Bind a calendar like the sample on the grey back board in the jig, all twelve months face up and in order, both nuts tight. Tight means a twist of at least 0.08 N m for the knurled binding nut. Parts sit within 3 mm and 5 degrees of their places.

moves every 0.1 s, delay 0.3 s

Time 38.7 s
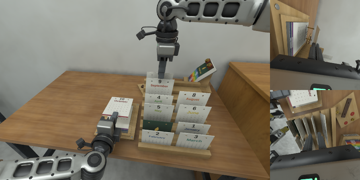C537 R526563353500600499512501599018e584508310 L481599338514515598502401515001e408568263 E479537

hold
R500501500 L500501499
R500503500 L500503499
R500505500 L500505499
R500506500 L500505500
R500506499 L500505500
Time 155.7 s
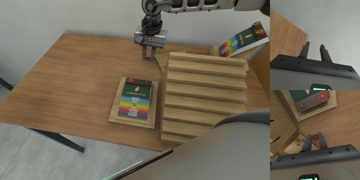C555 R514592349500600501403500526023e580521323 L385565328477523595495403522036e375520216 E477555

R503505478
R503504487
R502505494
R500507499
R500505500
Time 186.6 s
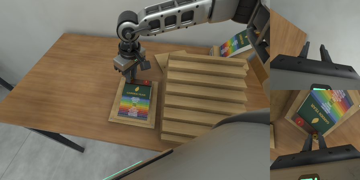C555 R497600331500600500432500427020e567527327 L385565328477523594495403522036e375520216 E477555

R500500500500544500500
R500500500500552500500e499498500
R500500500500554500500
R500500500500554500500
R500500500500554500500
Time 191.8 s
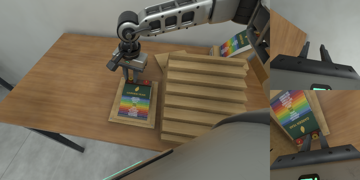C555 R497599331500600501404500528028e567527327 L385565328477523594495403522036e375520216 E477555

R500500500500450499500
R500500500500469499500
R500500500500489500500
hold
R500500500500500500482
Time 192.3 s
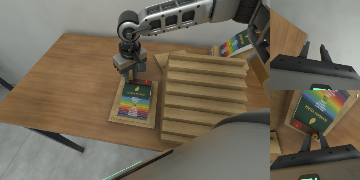C555 R497599331500600500425500434028e567526327 L385565328477523594495403522036e375520216 E477555

hold
hold
hold
R500500500500504500500
R500500500500523500500
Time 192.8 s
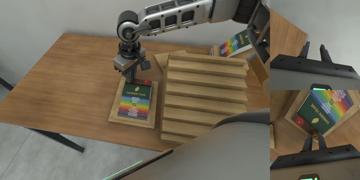C555 R497599331500600500432500427020e567527327 L385565328477523594495403522036e375520216 E477555

R500500500500544500500e500498500
R500500500500553500500
R500500500500554500500
R500500500500554500500
R500500500500554500500e500499500
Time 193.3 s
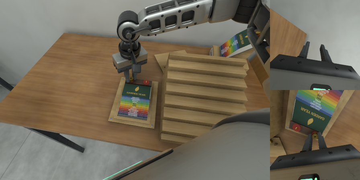C555 R497600331500600500407500464020e567526327 L385565328477523594495403522036e375520216 E477555

R500500500500554500500
R500500500500554500500
R500500500500554500500
R500500500500554500500
R500500500500554500500e500500500
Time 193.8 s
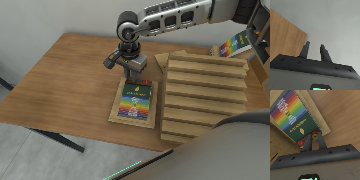C555 R497600331500600500421500561020e567527327 L385565328477523594495403522036e375520216 E477555

R500500500500554500500
R500500500500554500500
R500500500500554500500e500500501
R500500500500554500500
R500500500500554500500
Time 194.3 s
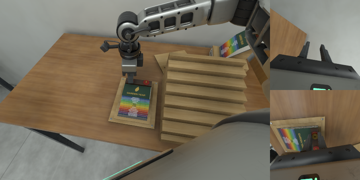C555 R497600331500600500512500599020e567528327 L385565328477523594495403522036e375520216 E477555

R500500500500554500500
R500500500500554500500e500499501
R500500500500554500500
R500500499500554500500
R500500499500554500500
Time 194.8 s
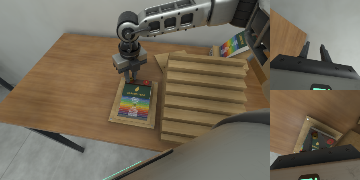C555 R497600331500600500591500540020e567529327 L385565328477523594495403522036e375520216 E477555

R500500500500551500500
R500500500500532500500
hold
hold
hold
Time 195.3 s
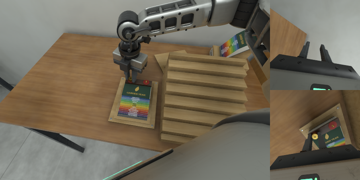C555 R497600331500600500585500448020e567529327 L385565328477523594495403522036e375520216 E477555

R500500500500500500514
R500500500500500500508
hold
hold
R500499500500488500500e499495501
R500499500500467500500
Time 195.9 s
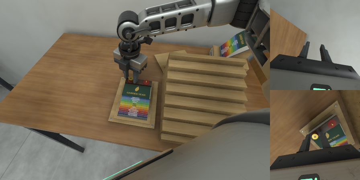C555 R497600331500600500583500444028e567530327 L385565328477523594495403522036e375520216 E477555

R500500499500453500500
R500500499500449500500
R500500500500449500500
R500500500500449500500
R500500500500449500500e500496499
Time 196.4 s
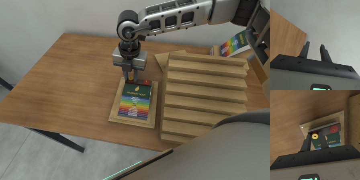C555 R497599331500600500599500484028e567528327 L385565328477523594495403522036e375520216 E477555

R500500500500449500500
R500500501500448500500
R500501501500448500500
R500500500500449500500
R500499500500449500500e499496500
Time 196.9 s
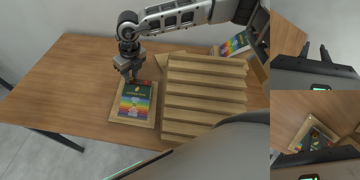C555 R497599331500600500569500573028e567528327 L385565328477523594495403522036e375520216 E477555

R500500500500448500500
R500500500500448500500
R500500500500449500500
R500500500500449500500
R500501500500460500500
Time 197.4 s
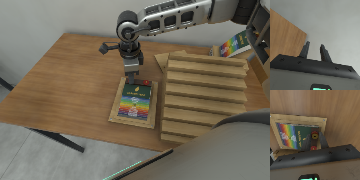C555 R497600331500600500477500597028e567527327 L385565328477523594495403522036e375520216 E477555

R500500500500481500500
hold
hold
R500500500500501500482
hold
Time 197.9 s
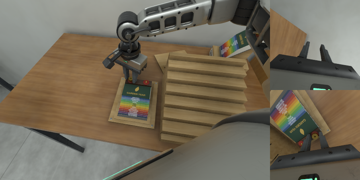C555 R497600331500600501416500555028e567528327 L385565328477523594495403522036e375520216 E477555

hold
hold
R500500500500511500500
R500500500500532500500e499498500
R500500500500547500500
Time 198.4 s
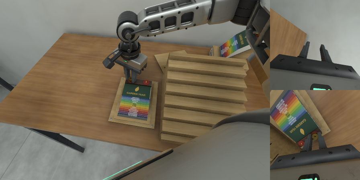C555 R497600331500600500417500555020e567528327 L385565328477523594495403522036e375520216 E477555

R500500500500551500500
R500500500500551500500
R500500500500552500500e502499499
R500500500500552500500
R500500500500551500500
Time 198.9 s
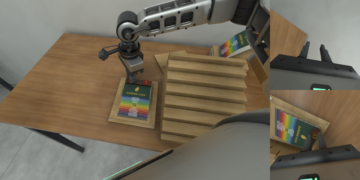C555 R497600331500600500464500593020e567528327 L385565328477523594495403522036e375520216 E477555

R500500500500551500500
R500500500500552500500
R500500500500552500500e500500501
R500500499500551500500
R500500499500551500500
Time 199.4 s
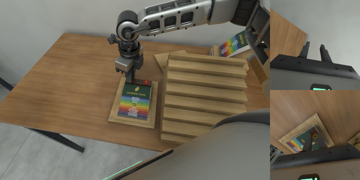C555 R497599331500600500558500582020e567528327 L385565328477523594495403522036e375520216 E477555

R500500500500552500500e500499501
R500500500500552500500
R500500500500552500500
R500500500500498500500
hold
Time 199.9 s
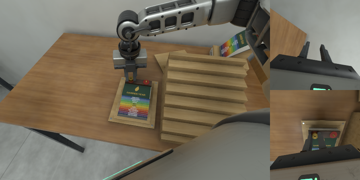C555 R497599331500600500600500497019e567528327 L385565328477523594495403522036e375520216 E477555

hold
hold
hold
R500500500500503500500
R500500500500507500500
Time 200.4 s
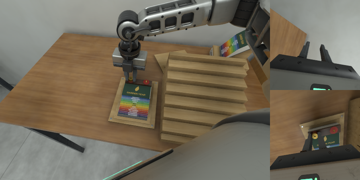C555 R497599331500600500598500480019e567529327 L385565328477523594495403522036e375520216 E477555

R500500500500508500500
R500500500500508500500
hold
hold
R500500500500501500514
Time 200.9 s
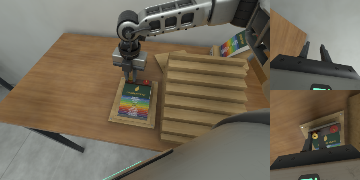C555 R497599331500600500596500473019e567529327 L385565328477523594495403522036e375520216 E477555

R500500500500501500512
hold
hold
R500499500
R500495500
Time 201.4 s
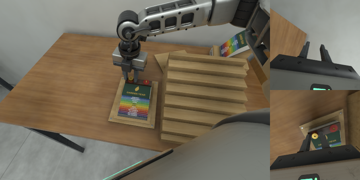C555 R497599331500600500595500470031e567529327 L385565328477523594495403522036e375520216 E477555

R500490501500499500500
R502487504500493500500
R504486508500485500503
R506491512500477500500
R508497516500471500496e506495498
R510499518500469500500
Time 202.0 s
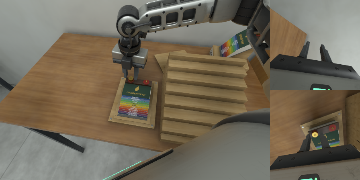C555 R497596332500600500597500474031e568527327 L385565328477523594495403522036e375520216 E477555

R510499518500467500500
R510501518500467500500
R512502518500467500500
R516502519500467500500
R520503520501467500500
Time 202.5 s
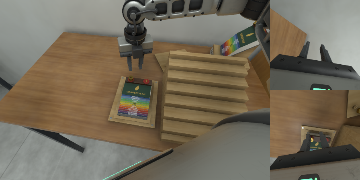C555 R502592340500600500596500527030e571525326 L385564328477523594495403522036e375519215 E477555

R522504520501467500500e512498496
R522504519500467500500e511498496
R522504519500467500500
R524505518500467500500
R528506517500467500500
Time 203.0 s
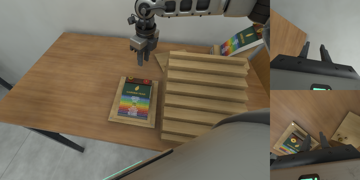C555 R511594351500600500562500579030e577526324 L385564328477523594495403522036e375519216 E477555

R533510513500467500500
R537513508500470500500
R539515505501474500500
R535514500501482500500
R529511496500491500500
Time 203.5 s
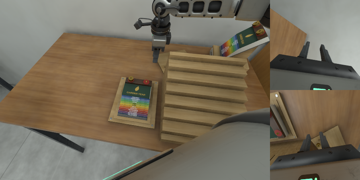C555 R526598360500600500503500600030e585528321 L385565328477523594495403522036e375519216 E477555

R520507495
R512505496500499500500
R505502498
hold
hold
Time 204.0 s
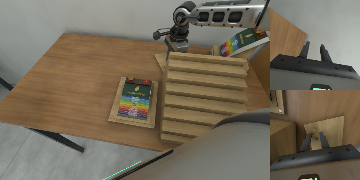C555 R543604360500600500475500597030e596530314 L385564328477523595495403522036e375519216 E477555

R501502497498500499500
R502505495496500499500
R502508495496500499500
R502509496497500499500
R501509497
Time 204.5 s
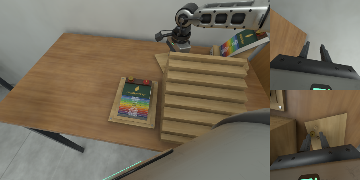C555 R545605359500600499475501597030e597531313 L385564328477523594495403522036e375519216 E477555

R500507498
R500504500
hold
hold
R500500500500500500470
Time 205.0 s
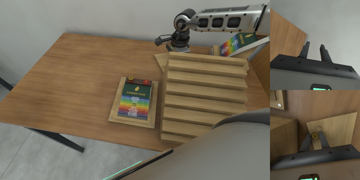C555 R546610357501600495475506597030e596532314 L385564328477523594495403522036e375519216 E477555

hold
hold
hold
R500499500
R499494501
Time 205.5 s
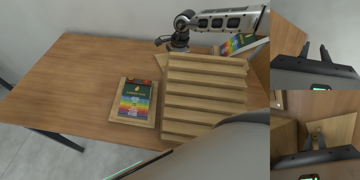C555 R546610357501600495475505597019e596532314 L385564328477523594495403522036e375519216 E477555

R499489503501500500500
R498487505504500501500
R498489507505500501500
R499493505503500501500
hold
hold
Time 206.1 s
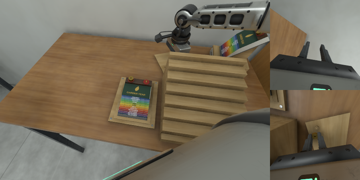C555 R545605358501600498475502597019e596531313 L385564328477523594495403522036e375519216 E477555

hold
R496496501500498500500
R490491503500494500500e493493506
R478485505500486500500
R467482506500478500500
R462483502500472500500
